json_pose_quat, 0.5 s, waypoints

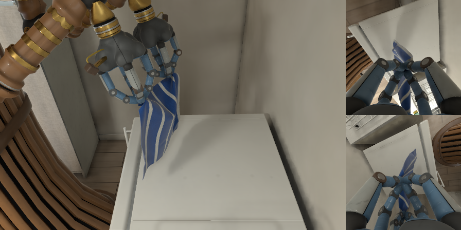R 453 -86 344, 28 -10 -96, -40 89 -21, 0, tips 0 -13 174, 12 -1 174, 1 5 169, -12 1 173. L 517 93 313, 27 -10 -96, 87 44 20, 3, tips 0 13 175, 8 2 171, 0 -9 172, -12 -2 174. Camera 583 -698 768, -5 78 -62, 100 3 -5
{"right": {"position": [0.453, -0.086, 0.344], "rotation": [0.126, -0.218, 0.965, -0.079], "gripper": 0.000, "thumb": [0.000, -0.013, 0.174], "index": [0.012, -0.001, 0.174], "middle": [0.001, 0.005, 0.169], "ring": [-0.012, 0.001, 0.173]}, "left": {"position": [0.517, 0.093, 0.313], "rotation": [0.144, 0.529, 0.836, 0.031], "gripper": 0.003, "thumb": [0.000, 0.013, 0.175], "index": [0.008, 0.002, 0.171], "middle": [0.000, -0.009, 0.172], "ring": [-0.012, -0.002, 0.174]}}

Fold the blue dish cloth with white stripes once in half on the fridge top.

{"right": {"position": [0.508, -0.104, 0.320], "rotation": [0.084, -0.219, 0.970, -0.055], "thumb": [0.000, 0.000, 0.165], "index": [-0.010, 0.000, 0.159], "middle": [0.000, -0.008, 0.160], "ring": [0.010, 0.000, 0.159]}, "left": {"position": [0.571, 0.074, 0.281], "rotation": [0.097, 0.531, 0.841, 0.021], "gripper": 0.000, "thumb": [0.000, 0.001, 0.166], "index": [-0.008, 0.000, 0.160], "middle": [0.000, 0.008, 0.160], "ring": [0.008, 0.000, 0.160]}}
